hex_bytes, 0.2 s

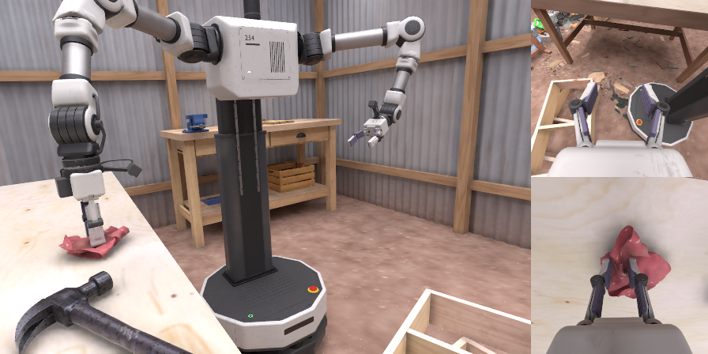R -355 234 598, 0 100 -1, 63 -1 -78, 26. L 332 148 1137, -69 43 -59, -65 0 76, 70. Camera 1035, -1 22 98, 100 6 0

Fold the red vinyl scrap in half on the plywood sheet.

8058057B2800800800BB6800800800800800800453
